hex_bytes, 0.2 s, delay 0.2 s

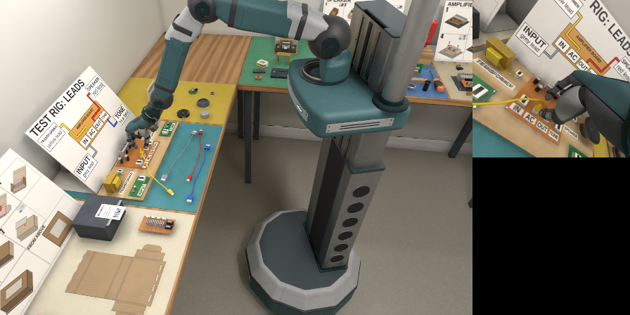R -376 835 947, -1 100 -3, -99 0 17, 10, tips 16 29 124, 21 65 126, 7 43 67. Base. Camera 1711, -1 69 72, 100 2 0

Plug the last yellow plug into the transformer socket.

8C361A7927B973C694E0B8008008007EF7FE801800800810800800800
